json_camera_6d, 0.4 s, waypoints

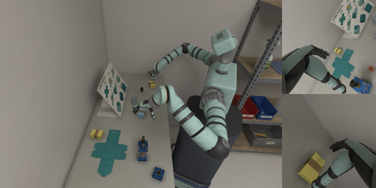R 115 -152 1594, -2 78 62, -15 -62 77, 81, tips 13 -13 101, 18 92 102, 3 93 103. L 17 105 847, -3 78 62, 90 28 -32, 81, tips 13 10 103, 18 -89 104, 3 -90 105. Base. Camera 958, 3 -78 -62
{"right": {"position": [0.115, -0.152, 1.594], "rotation": [-0.988, 0.077, -0.132, -0.151, -0.618, 0.772], "gripper": 0.081, "thumb": [0.013, -0.013, 0.101], "index": [0.018, 0.092, 0.102], "middle": [0.003, 0.093, 0.103]}, "left": {"position": [0.017, 0.105, 0.847], "rotation": [0.425, -0.556, 0.714, 0.905, 0.284, -0.318], "gripper": 0.081, "thumb": [0.013, 0.010, 0.103], "index": [0.018, -0.089, 0.104], "middle": [0.003, -0.090, 0.105]}, "base": [0.000, 0.000, 0.000]}

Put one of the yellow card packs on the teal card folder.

{"right": {"position": [0.113, -0.101, 1.635], "rotation": [-0.988, 0.072, -0.135, -0.151, -0.621, 0.769], "gripper": 0.081, "thumb": [0.013, -0.015, 0.101], "index": [0.018, 0.093, 0.102], "middle": [0.003, 0.094, 0.103]}, "left": {"position": [0.017, 0.105, 0.847], "rotation": [0.426, -0.556, 0.714, 0.905, 0.285, -0.318], "gripper": 0.081, "thumb": [0.013, 0.010, 0.103], "index": [0.018, -0.089, 0.104], "middle": [0.003, -0.090, 0.105]}, "base": [0.000, 0.000, 0.000]}
